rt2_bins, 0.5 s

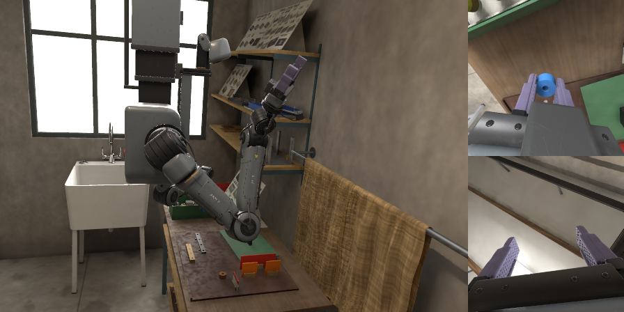R 395 -308 923, 26 -46 85, 53 80 27, 94. L 274 556 114, 0 0 -100, 92 -39 0, 31. Base. Camera 25 -1283 914, 20 95 -25, 98 -19 8

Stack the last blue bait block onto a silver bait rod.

0 128 128 128 128 128 128 0 97 216 131 128 128 128 255 128 128 128
